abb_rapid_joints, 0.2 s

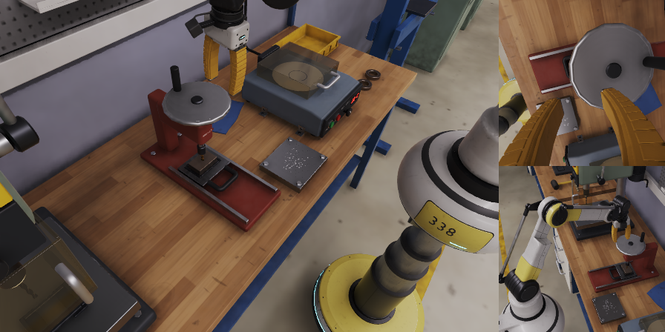R joints 68 34 118 -2 85 -65, 264 -592 1239, 0 -9 -100, -5 -99 9, 56. Torso joints 351. Camera 777 -136 1720, -54 -38 -75, -61 79 4
MoveAbsJ [67.6,34.1,117.8,-2.2,85.3,-64.7], vmax, fine, tool0;
g_MoveTo 55.7;
Set_torso [351.3];

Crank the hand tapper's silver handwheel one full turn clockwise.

MoveAbsJ [70.5,42.1,113.5,-1.2,86.6,-67.3], vmax, fine, tool0;
g_MoveTo 55.4;
